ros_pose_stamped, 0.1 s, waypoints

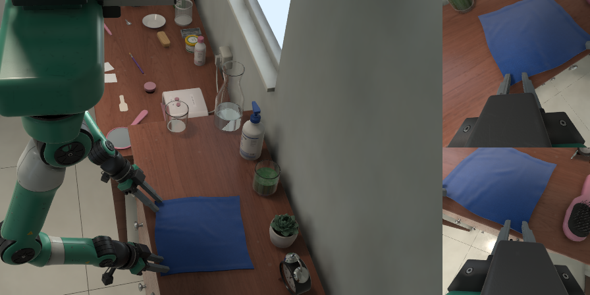R 190 -125 974, 61 25 -75, 38 -93 0, 25. L 189 87 974, 62 -24 -75, -37 -93 0, 25. Base. Camera 141 -1002 2420, 14 66 -74, 99 -14 7
right_pose: {position: {x: 0.1896, y: -0.1254, z: 0.9739}, orientation: {x: -0.918, y: -0.180, z: -0.348, w: 0.066}}
right_gripper: {position: 0.0250}
left_pose: {position: {x: 0.1886, y: 0.0865, z: 0.9737}, orientation: {x: 0.918, y: -0.174, z: 0.349, w: 0.067}}
left_gripper: {position: 0.0247}
base: {forward: 0.0000, left: 0.0000, turn_left: 0.000}

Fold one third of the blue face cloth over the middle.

right_pose: {position: {x: 0.1884, y: -0.1257, z: 0.9643}, orientation: {x: -0.918, y: -0.180, z: -0.347, w: 0.066}}
left_pose: {position: {x: 0.1875, y: 0.0861, z: 0.9641}, orientation: {x: 0.919, y: -0.174, z: 0.347, w: 0.067}}
base: {forward: -0.0005, left: 0.0002, turn_left: 0.000}
